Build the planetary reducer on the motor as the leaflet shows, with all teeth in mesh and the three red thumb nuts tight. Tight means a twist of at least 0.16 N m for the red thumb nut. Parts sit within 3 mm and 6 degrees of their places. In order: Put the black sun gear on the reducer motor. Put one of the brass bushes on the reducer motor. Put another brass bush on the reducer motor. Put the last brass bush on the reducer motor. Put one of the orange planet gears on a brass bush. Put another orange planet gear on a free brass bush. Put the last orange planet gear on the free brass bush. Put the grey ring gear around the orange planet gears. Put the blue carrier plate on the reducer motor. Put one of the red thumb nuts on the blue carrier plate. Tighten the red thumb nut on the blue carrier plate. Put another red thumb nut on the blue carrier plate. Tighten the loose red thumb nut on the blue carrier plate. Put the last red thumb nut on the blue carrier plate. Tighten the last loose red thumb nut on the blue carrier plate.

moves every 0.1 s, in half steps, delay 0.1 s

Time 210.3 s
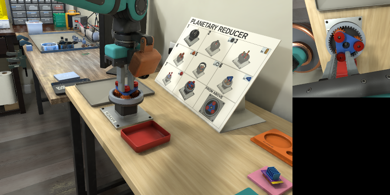C525 R488575414500600499588500547022

R497498501502656501500
R498498499502648501500
R498498500500608500500
R498498500500564500500
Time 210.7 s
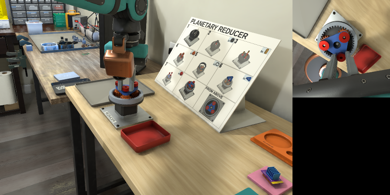C525 R488575414500600500596500471022

hold
hold
hold
hold
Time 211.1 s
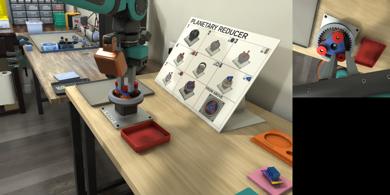C525 R488575414500600499591500460022

R498498501502498499515
R498498501502498499509
hold
R499498498500500500500
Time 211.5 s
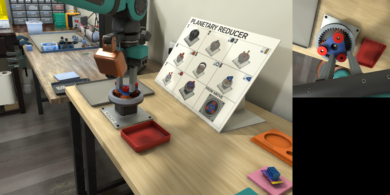C525 R488575414500600500592500460031

R499498498500492500500
R499498498500454500500
R499498498500408500500
R499498498500372500500
R500498498500354500500
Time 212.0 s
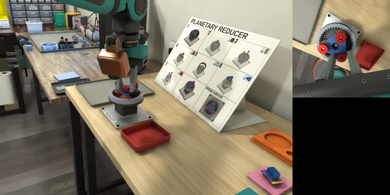C525 R488575414500600500599500485031

R498496498500348500500
R498496498500344500500
R499498497500344500500
R499498497500344500500
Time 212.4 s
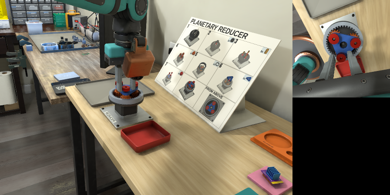C525 R488575414500600500579500561031

R499500499500344500500
R499500498500344500500
R497498499502344499500
R498498498502344500500
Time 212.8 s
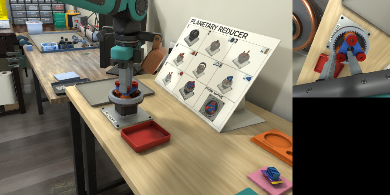C525 R488575414500600499507501600031

R498496498502346500500
R499498498500346500500
R501498498500346500500
R501498498500344500500
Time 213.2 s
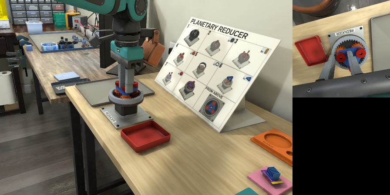C525 R488575414500600500432500573031

R499498498500344500500
R499498498500344500500
R498498499500344500500
R500496498500344502500
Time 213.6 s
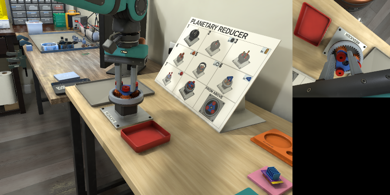C525 R488575414500600500400500498031

R498496498500344502500
R499496497500346500500
R499498497500346500500
R500498497500346500500
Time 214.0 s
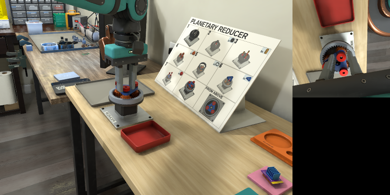C525 R488575414500600500434500425031

R499498498500344500500
R499498498500344500500
R498498498500344500500
R498498498500352500500
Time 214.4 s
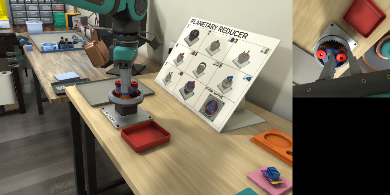C525 R488575414500600500511500401031

R498498500500390500500
hold
hold
hold
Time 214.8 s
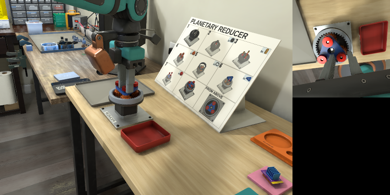C525 R488575414500600500563500422031

R500498497
hold
R500498497500500500470
hold
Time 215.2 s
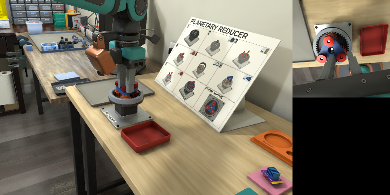C525 R488575414500600500564500423027

hold
hold
R498498499500508500500
R498498499500546500500
R498498499500590500500
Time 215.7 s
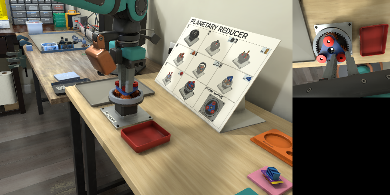C525 R488575414500600500563500422022

R498498499500628500500
R498498499500646500500
R498498499500654500500
R498498500500656500500
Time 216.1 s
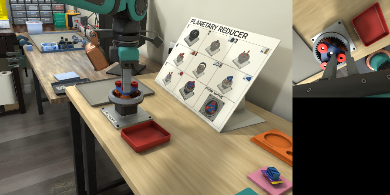C525 R488575414500600500504500400022

R498498498500656500500
R498498499500656500500
R497498499500654500500
R499498498500656500500
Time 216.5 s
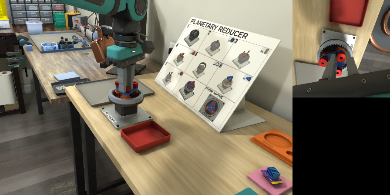C525 R488575414500600500429500430022

R498498499500656500500
R498498499500656500500
R498498499500656500500
R498498500500654500500
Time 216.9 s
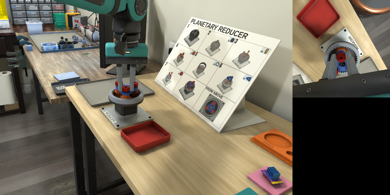C525 R488575414500600500400500506022

R498498500500656500500
R497498499500654500500
R497498499502656499500
R497498500501656499500
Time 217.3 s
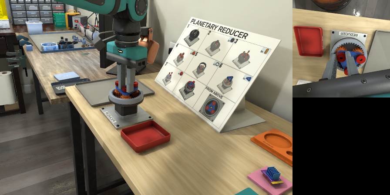C525 R488575414500600500437500577022

R497498501500656500500
R498498499500656500500
R498498500500656500500
R498498500500656500500
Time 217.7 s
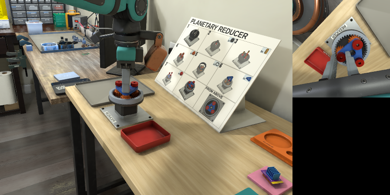C525 R488575414500600500515500599022

R498498501500654500500
R497498499500654500500
R499498498500654500500
R498498499500656500500
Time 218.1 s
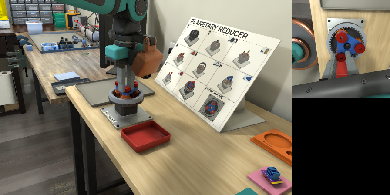C525 R488575414500600500583500556022

R498498499500656500500
R499498498500648500500
R498498498500610500500
hold
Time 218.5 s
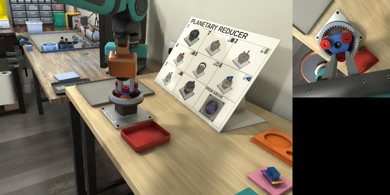C525 R488575414500600500598500478022

hold
R497498499500508500500
hold
hold
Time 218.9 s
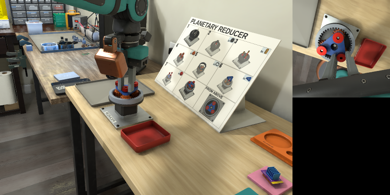C525 R488575414500600500592500460022

hold
R499498498500500500515
R499498498500500500508
hold
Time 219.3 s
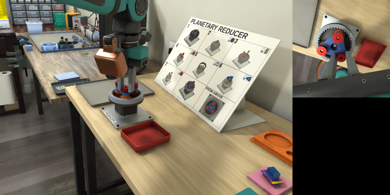C525 R488575414500600500592500460030

hold
R499496498500492500500
R499496498500454500500
R498496496500408500500
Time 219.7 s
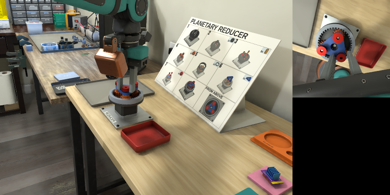C525 R488575414500600500593500464030

R497498497500370500500
R498500499500352500500
R498500498502348500500
R498498500502346500500
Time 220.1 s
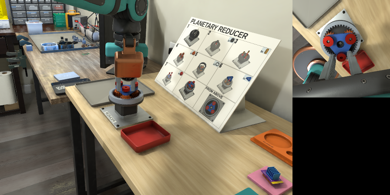C525 R488575414500600500594500535030

R499498497501346498500
R498496499501344498500
R499498499501344499500
R499498498500344500500
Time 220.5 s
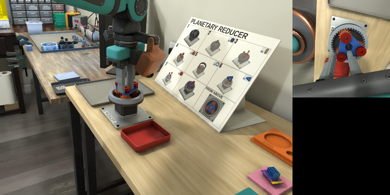C525 R488575414500600500538500593030

R499498498500344500500
R500498498500344500500
R498498498500344500500
R499498498500346500500
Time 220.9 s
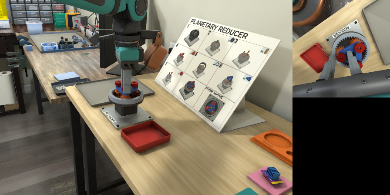C525 R488575414500600500457500590030

R498498499502346501500
R498496499502346501500
R499498498501344502500
R499498498500344500500
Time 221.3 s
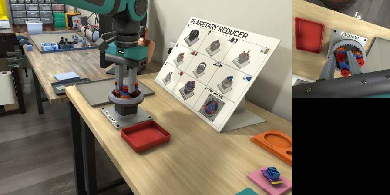C525 R488575414500600500404500529030

R499498498500344500500
R500498498500344500500
R500498498500344500500
R500498500500344500500
